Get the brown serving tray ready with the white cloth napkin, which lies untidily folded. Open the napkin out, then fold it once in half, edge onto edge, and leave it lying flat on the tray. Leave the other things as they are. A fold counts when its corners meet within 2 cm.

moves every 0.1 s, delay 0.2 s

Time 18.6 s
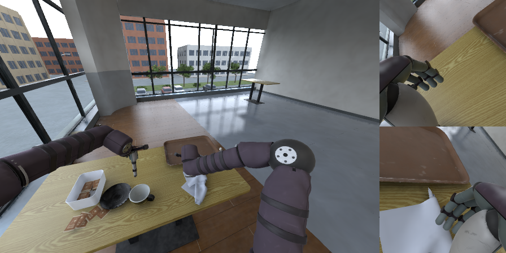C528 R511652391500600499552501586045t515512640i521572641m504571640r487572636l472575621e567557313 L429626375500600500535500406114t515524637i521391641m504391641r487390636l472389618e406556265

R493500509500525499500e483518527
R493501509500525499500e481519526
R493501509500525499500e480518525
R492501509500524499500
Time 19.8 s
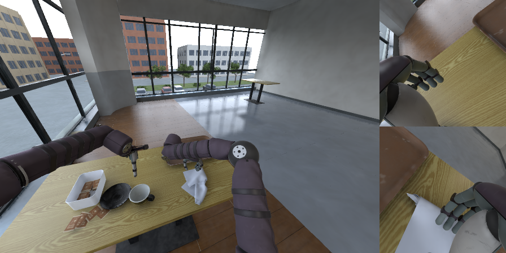C528 R504654399500600499597500522045t515512640i521572641m504571640r487572636l472575621e548573334 L429626375500600500535500406114t515524637i521391641m504391641r487390636l472389618e407556265

hold
R500499499
hold
hold
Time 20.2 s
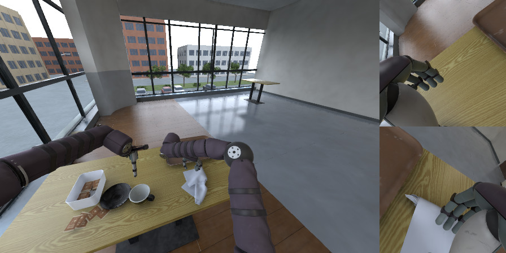C528 R503654401501600499599499513045t515512640i521572641m504571640r487572636l472575621e545575336 L429626375500600500535500406114t515524637i521391641m504391641r487390636l472389618e407556265

R497506501501501501500
R495514503501502501500
R492522505501503501500
R491524506501504500500
R491523505
R492519504501503500500
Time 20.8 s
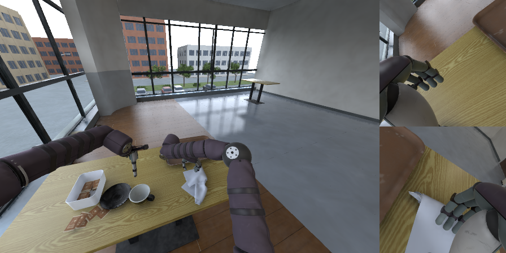C528 R502658402500600500599500511045t515512640i521572641m504571640r487572636l472575621e543577338 L429626375500600500535500406114t515524637i521391641m504391641r487390636l472389618e407556265

R496512503
R498505501500501501500
hold
hold
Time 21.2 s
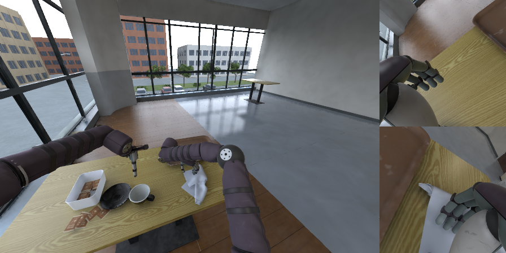C528 R499665403500600500600500508045t515512640i521572641m504571640r487572636l472575621e540581341 L429626375500600500535500406114t515524637i521391641m504391641r487390636l472389618e407556265

R500499499
hold
R500500499
R500501499
R500503499
R500503499
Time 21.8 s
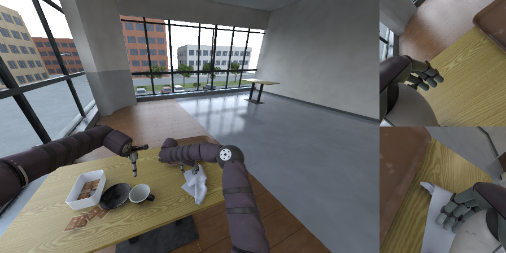C528 R499665403499600500600501507045t515512640i521572641m504571640r487572636l472575621e540582341 L429626375500600500535500406114t515524637i521391641m504391641r487390636l472389618e407556265

R500504499
hold
hold
hold
Rt500505499i500495500m500496500r500495500l500495500
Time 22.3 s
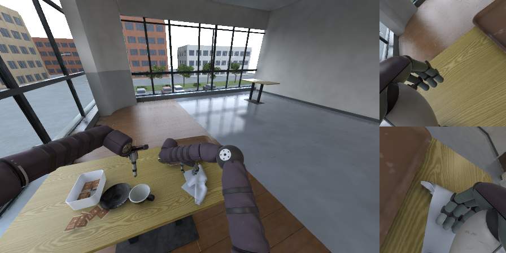C528 R499666404499600500600501507045t515512640i521572640m504571640r487572636l472575621e540582341 L429626375500600500535500406114t515524637i521391641m504391641r487390636l472389618e407556265

R500503499t500505500
Rt500505500m500496500r500495500l500495500
R500502499t500504500i500496500m500496500r500496500l500495500
Rt500504500i500496500m500496500r500496500l500495500
Rt500504500i500496500m500496500r500496500l500495500
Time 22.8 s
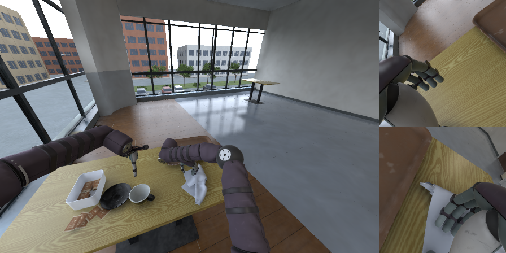C528 R499666404499600500600501507036t515516639i521567640m504567640r487567636l472569621e539582341 L429626375500600500535500406114t515524637i521391641m504391641r487390636l472389618e407556265

Rt500504500i500496500m500496500r500496500l500495500
Rt500504500i500496500m500496500r500496500l500495500
R501503499t500505500i500496500m500496500r500496500l500495500
Ri500496500m500496500r500496500l500494500
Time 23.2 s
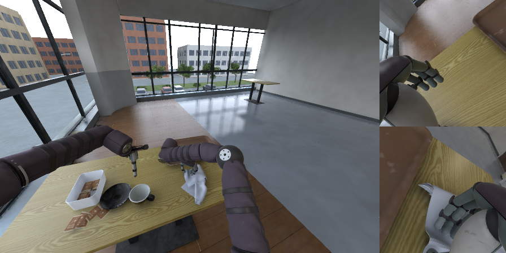C528 R499666404499600500600501507028t515519639i521562640m504561640r487561636l472562621e540582341 L429626375500600500535500406114t515524637i521391641m504391641r487390636l472389618e407556265

Rt500505500m500496500r500496500l500495500
Rt501505500i500496500m500496500r500496500l500494500
R502502498t501505500m500496500r500495500l500494500
Rt501506500i500496500m500495500r500495500l500494500
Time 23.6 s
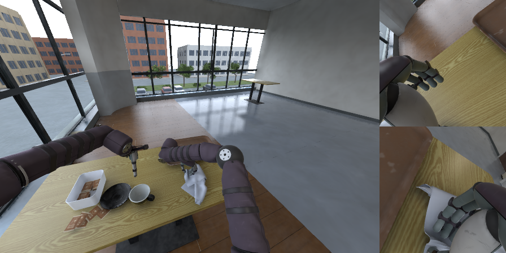C528 R498666404499600500600501507020t514521640i521557640m504556640r487556636l472555621e540582341 L429626375500600500535500406114t515524637i521391641m504391641r487390636l472389618e407556265

R502503499t500506500i500496500m500495500r500495500l500494500
Rt500506500i500496500m500495500r500495500l500495500
Rt500506500i500496501m500495501r500495500
Rt500506499i500496500m500495500r500495500
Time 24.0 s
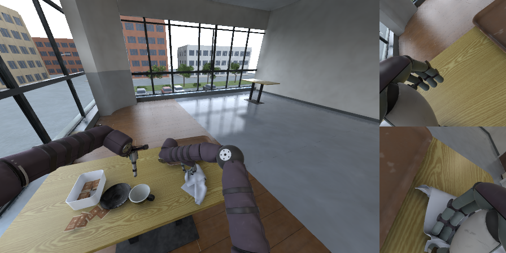C528 R498666404499600500600501507010t515526640i521552640m504550640r487549636l472547621e540582341 L429626375500600500535500406114t515524637i521391641m504391641r487390636l472389618e407556265

R502502498t501507500i500495500m500494500r500495500
R501502498t500506500i500495500
Ri500495500
R501503499t500504499i500498499m500498499
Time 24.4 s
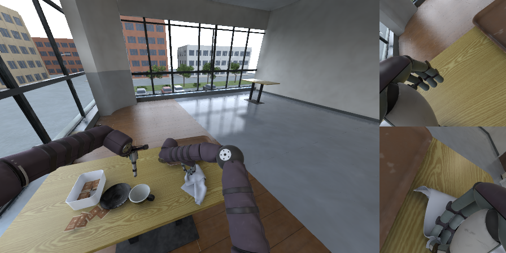C528 R499666404499600500600501507000t515531640i521547641m504544641r487543636l472545621e540582341 L429626375500600500535500406114t515524637i521391641m504391641r487390636l472389618e407556265

Rt501511497i499495498m501496498
Rt501517495i498492496m501494497
Rt501519494i498491496
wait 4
R504493498500496499500 L505500499500499500500t500494502i500507500m500507500r500507500l501505503
R507483498500491499500 L510501498500498500500t500489502i500512500m500512500r500512500l501510503
R512469499500486499500 L517502497500496500500i500512500m500512500r500512500l500510502
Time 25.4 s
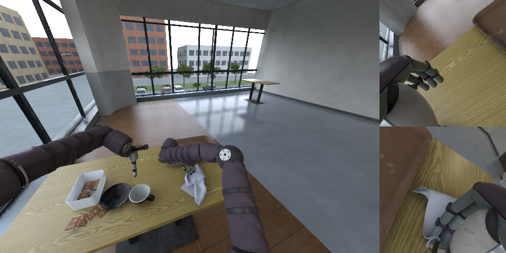C528 R499666404499600500600501508000t515533640i521546641m504543641r487542636l472545621e540582341 L429626375500600500535500406114t515524638i521391641m504391641r487390636l472389618e407556265

R515460499500482500500 L522502496501495500500t500487500i500512500m500512500r500512500l500511500
R518457499500479500500e525473479 L526503497501494500500t500488500i500512500m500512500r500512500l500510499
R520459498500478499500e528474477 L530505497500494500500t500488500i500512500m500512500r500512500l500510499
R521464498500477499500 L532506497500493501500t500488500i500512500m500512500r500512500l500511500
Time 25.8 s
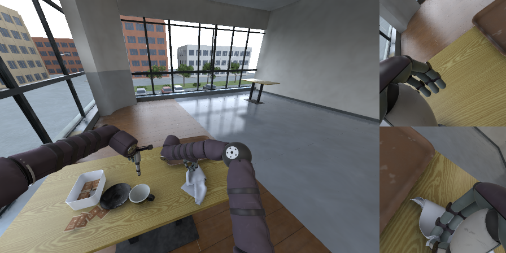C528 R502657404500600500597500524000t515533640i521546641m504543641r487542636l472545621e544576337 L434627374500600500539500408085t515508640i521408641m504408640r488407636l473405621e409556266

R523468498500477499500 L533506496500493500500t500488500i500512500m500512500r500512500l500512500
R525472497500477500500 L535507496500493500500t500490500i500510500m500510500r500510500l500512500
R526474497500477500500 L537507496500493500500t500494500i500505500m500505500r500505500l500505500
R527476496500477500500 L539509496500493500500t500503500m500501500r500503500l500503500
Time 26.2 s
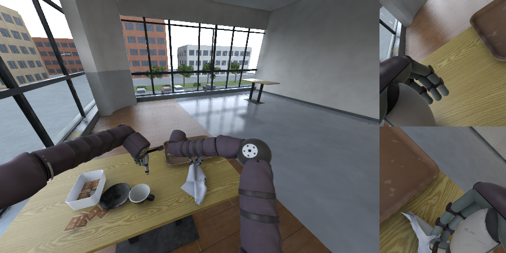C528 R509645403501600500588499548000t515533640i521546641m504543641r487542636l472545621e553567329 L444629374500600500546500411053t515492640i521425641m504424641r488424636l473420621e413555269

R528478497500476500500 L540509496500492501500t500494499i500507498m500504499r500501500
R528480496500476500500 L541510496500492500500t500499500i500501500m500501500
R529482497500477500500 L542511497500492500500t500498500
R528486497500477500500 L541512497500492500500t500493500i500502500m500502500
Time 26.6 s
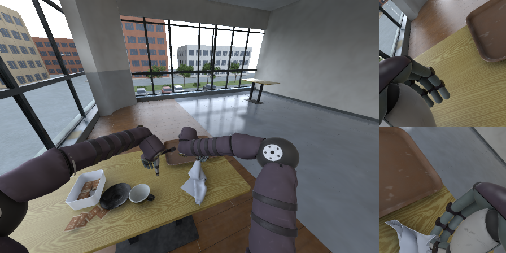C528 R518637403501600500572500570000t515533640i521546641m504543641r487542636l472545621e562559318 L457632373500600500553500415042t515487639i521432640m504429640r488428636l473425621e419556275

R527490498500477500500 L540513497500492500500t500501500i500499500m500499500
R526494498500477500500 L539514497501492500500t500502500m500499500
R525496498500477500500 L538516497501493500500
R524498498500477501500 L537518498500492500500
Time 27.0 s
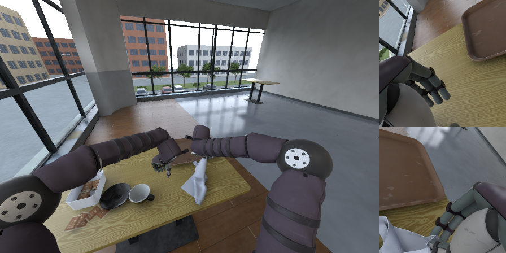C528 R526633402501600500553500585000t515533640i521546641m504543641r487542636l472545621e567552306 L469635373500600500560500420038t515484640i521431640m504430640r488428636l473425621e427557282

R523499498500477501500 L536520498500492500500
R523499499500476501500 L536522498500492500500
R522499499500477500500 L536523498500492500500
R521498500500478500500 L534524499500492500500
